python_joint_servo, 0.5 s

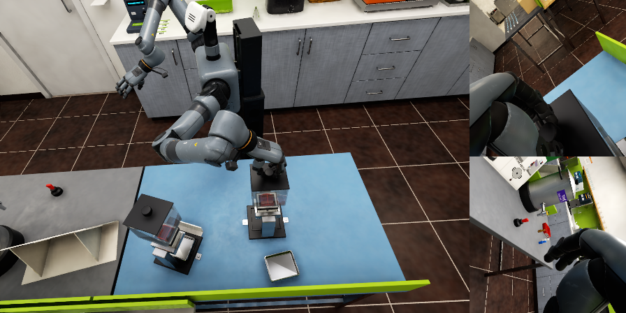R joints 148 69 -119 132 -114 46 -127, 478 -49 1018, 54 -25 -80, 66 72 22, 86, tips 16 -4 124, 28 98 125, 6 98 124, -17 98 121. L joints 71 57 81 91 -110 -92 31, -25 648 1108, -4 0 -100, 99 -16 -4, 18, tips 17 -27 123, 25 -62 125, 6 -62 125, -13 -55 121. Torso joints 528. Base. Camera 117 1032 1707, -7 -62 -78, -98 20 -7
right.servo_j([2.586, 1.203, -2.080, 2.309, -1.995, 0.810, -2.219])
right.gripper.move(0.086)
right.move_thumb(0.016, -0.004, 0.124)
right.move_index(0.028, 0.098, 0.125)
right.move_middle(0.006, 0.098, 0.124)
right.move_ring(-0.017, 0.098, 0.121)
left.servo_j([1.234, 0.994, 1.412, 1.586, -1.928, -1.608, 0.533])
left.gripper.move(0.018)
left.move_thumb(0.017, -0.027, 0.123)
left.move_index(0.025, -0.062, 0.125)
left.move_middle(0.006, -0.062, 0.125)
left.move_ring(-0.013, -0.055, 0.121)
torso.move(0.528)
base.move(0.000, 0.000, 0.000)

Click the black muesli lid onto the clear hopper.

right.servo_j([2.587, 1.194, -2.076, 2.305, -1.990, 0.813, -2.218])
right.move_index(0.028, 0.097, 0.124)
left.servo_j([1.216, 0.974, 1.447, 1.605, -1.918, -1.591, 0.542])
left.gripper.move(0.003)
left.move_thumb(0.020, -0.053, 0.114)
left.move_index(0.024, -0.045, 0.119)
left.move_middle(0.006, -0.052, 0.120)
left.move_ring(-0.014, -0.055, 0.121)
